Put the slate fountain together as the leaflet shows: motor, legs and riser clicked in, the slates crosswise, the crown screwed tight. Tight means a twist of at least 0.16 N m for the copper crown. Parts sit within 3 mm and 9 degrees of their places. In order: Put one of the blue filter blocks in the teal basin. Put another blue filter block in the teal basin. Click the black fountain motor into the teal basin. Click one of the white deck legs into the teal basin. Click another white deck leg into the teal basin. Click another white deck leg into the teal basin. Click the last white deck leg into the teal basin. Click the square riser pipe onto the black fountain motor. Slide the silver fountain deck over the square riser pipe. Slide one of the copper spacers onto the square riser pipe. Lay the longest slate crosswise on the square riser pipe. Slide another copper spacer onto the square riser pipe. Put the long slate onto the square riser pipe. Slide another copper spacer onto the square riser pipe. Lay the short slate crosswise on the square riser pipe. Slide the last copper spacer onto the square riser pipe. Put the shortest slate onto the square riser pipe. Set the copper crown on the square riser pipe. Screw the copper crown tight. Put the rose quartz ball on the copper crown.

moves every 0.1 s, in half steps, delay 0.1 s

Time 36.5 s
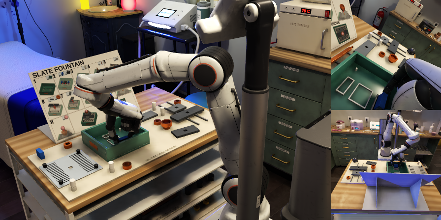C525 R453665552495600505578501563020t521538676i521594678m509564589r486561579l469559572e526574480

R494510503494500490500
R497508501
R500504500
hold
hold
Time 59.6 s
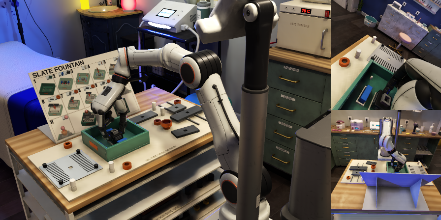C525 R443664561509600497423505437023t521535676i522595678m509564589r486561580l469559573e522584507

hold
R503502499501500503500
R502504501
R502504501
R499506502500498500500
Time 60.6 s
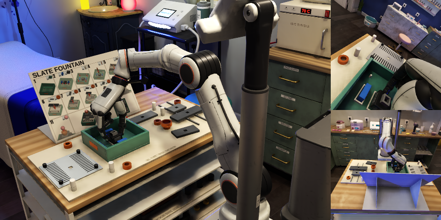C525 R442666562506600497423503436023t522534676i522594677m509564589r486561580l469559573e522584508

R507504499501500512500
R507502499501500507500
R505502498
R504504497
R503508499
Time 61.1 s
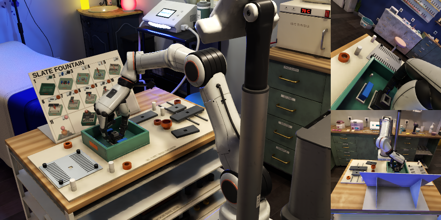C525 R443667562497600498423497436023t522535676i522594677m509564589r486561580l469559573e525582506

R503508499
Rt500515497
R502498501t501516497i502486497
R502492501
R500492500
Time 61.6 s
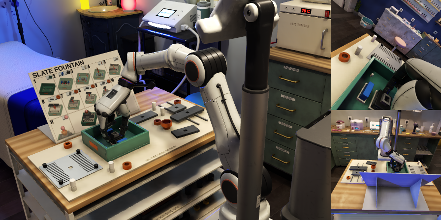C525 R443668562498600498423497436023t522535676i522595678m509564589r486561580l469559573e525582506

R500492500t500514497i501486496
Rt500513497i501488497
Rt500511497i501489497
Rt500508498i501492498
Rt500503500i500497500
Rt500500501i500501500
Rt500499500i500501500
Rt500499500i500502500
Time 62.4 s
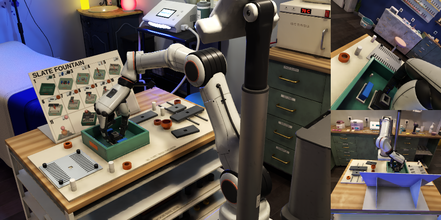C525 R443667562498600498423497436026t522533677i522597678m509564589r486561580l469559573e525582506

Rt500498499i500502500
Rt500495500i500506500m500499502r500499502l500499502
Ri500506500m500499508r500500505l500499504
Rm500497511r500497508l500498504
Rm500498510r500499504l502496505
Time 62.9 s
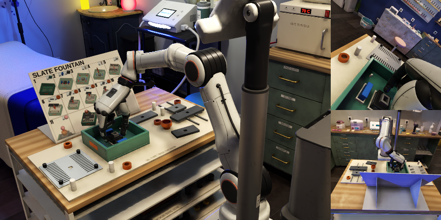C525 R443667562498600498423497436033t522529677i522603678m509563595r486561583l469558576e525582506

R504494497m499500507r500496506l501497505
R503470495504500502500m499501504r500497505l501499504
R502446488506498505500m500501503
R507436456511498510500r500500503l501500502
R510442424514498512500m500500501r500501502l501500502
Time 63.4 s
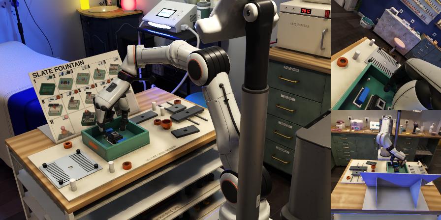C525 R443659560495600501423497436034t522528677i522605678m509562605r486556592l470555582e527580503

R512454400516498513500r500501502l500500502
R509474392516496513500l500501502
R511490388515496515500
R512500387515498515500
R511514388513498514500
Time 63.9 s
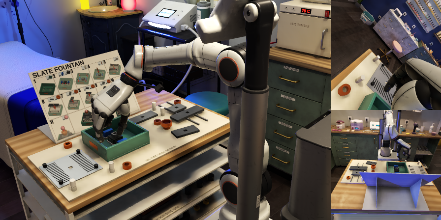C525 R445651529481596519425498434034t522528677i522605678m509562605r486557594l470556585e549570471

R508526394513496514500
R508536425510496512500
R507536461503498506500
R505522487
R502506496499498502500
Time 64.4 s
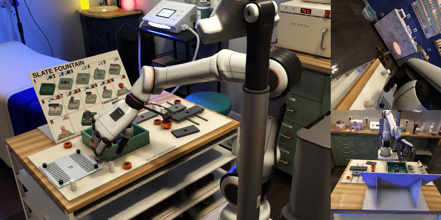C525 R446659513473593526426498432034t522528677i522605678m509562605r486557594l470556585e562572460

hold
hold
hold
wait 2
R501500503
hold
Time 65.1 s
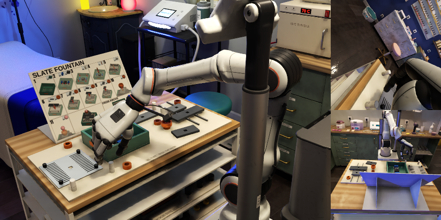C525 R446659513472593526427497432034t522528677i522605678m509562605r486557594l470556585e562572460

R502498501
hold
hold
R502500501t499506500i499494500
Rt499512500i499489500
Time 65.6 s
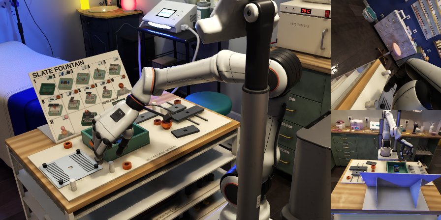C525 R446659513472593526427497432033t522528677i522604678m509562605r486557594l470556585e562572460

Rt500505499i500496499r500500499l500500499
Rt501513497i502487497m500500497r500500497l500500497
Rt500502500i500496500m500500501r499500500l501500500
Ri499499501m500500501r500500501l501500501
Rt500497501
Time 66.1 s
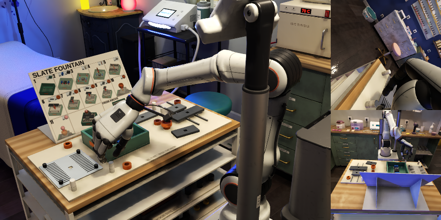C525 R446659513472593526427497432014t522541676i522592677m509562605r486557593l470556584e562572460

Rt501511497i501489497m500500497r500501498l500500498
R504506502t500501500i500499500m500500501r499500500l500500501
R504520505500502500500t500503500i500497500m499500500r500500499l500500499
R503530506t499495502i499505502m500500502r500500501l500500501
R503532504r500500501
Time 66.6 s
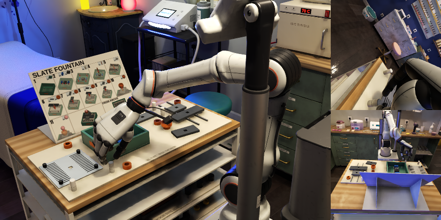C525 R447663513473593526426497432011t522543676i522590678m509561605r486557593l470556584e561572461

R504524502
R503510499
hold
hold
hold
Rt500506500i500493500
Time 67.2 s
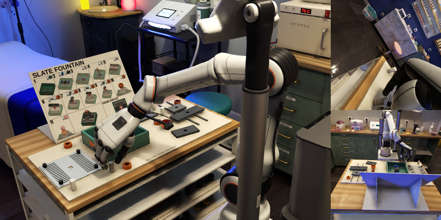C525 R447666513473593526426497432014t521541677i522592679m509561605r486557594l469556584e561571461

hold
Rt500506500i501492500
Rt500505500
Rt501503499i501495499
Rt501507498i501491497m500500497r500500497l501500498
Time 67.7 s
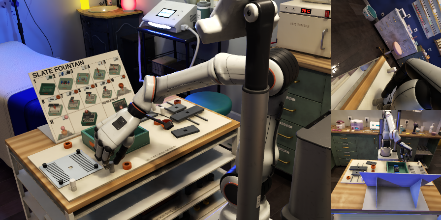C525 R447666513473593526426497432003t521548677i522584679m509561605r486557594l469556584e561571461

R502494501t501507498i501490497m500499495r500500496l501501496
R501482503i501492498r500500496
R501470503t500508498m500500495r500500496l501501496
R501460503t500507498i501494498m500500495r500500496l501501497
R502464501t501506498i501495498m500500496r500501496l501501497
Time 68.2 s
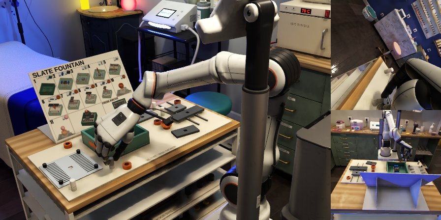C525 R447662514472592526426497432002t521548677i523582678m509561599r486557588l470557579e561572460

Rt501505499i501496499m500500496r500501496l500501497
R500496500m500501497r500501497l500501497
Rt501508498i501493498m500501497r500501497
Rt501507498m500501497r499502498
R502488505500504500500t501505499i500495499m500501499
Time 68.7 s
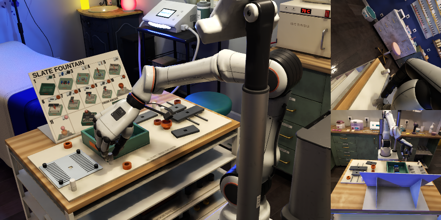C525 R447658514473593526426497432003t521548677i523582678m509562593r486558583l470558575e562572460

R501466516500514500500t501504499i500496499r500501501l500500501
R499452540500524500500m500500502l500499501
R495450570500530500500t500503499i500496498m500499503r500500502l501499502
R493460591500534500500i500497499m500499504r500499503l501499502
R492472602500536500500t500503499m500500504r500499503l501499503
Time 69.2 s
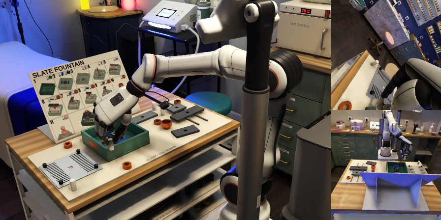C525 R446648525478593530415497448003t521548677i522583678m509562595r486559584l470558576e562572459

R493484605502536501500t501506498i501495498m500500502
R496490604502536501500t501507498i501493498m500500498r500501498l500501499
R496496599504536502500i501493498m500500496r500501496l500501497
R496502599504538500500t501510497i501490497m500500496l500501497
R497510597504536500500t501511497i502489497m500500496r499501496l500501497
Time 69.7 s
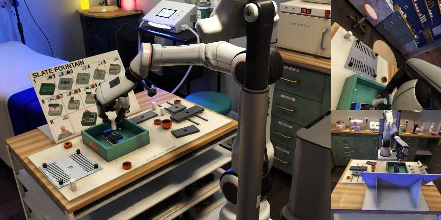C525 R445646557492593535401497484002t521548676i522582678m510562594r486559583l469558576e551570469

R498514598504536502500i502490497m500501496l500501497
R497526593504536502500r499501497
R495546583504536500500t501509498i501491497m499501498r500501498
R494554560504528500500
R498548530506514501500t501508498i501492497
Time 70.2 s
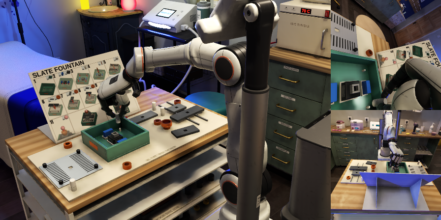C525 R444654579503593536401498514003t521548676i523582678m509564590r486561580l469559573e543571479

R502532510506506501500i501493498m500500499
R503514499t501507498i501494498
Rt501508498i501493498
hold
Rl500501499
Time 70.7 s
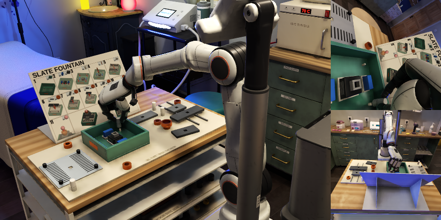C525 R444659582504592538402497518003t521548676i523582678m509564589r486561580l469559572e541572481

hold
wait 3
R506504497502500501500
R509510496504500502500
R506510497
R503512499
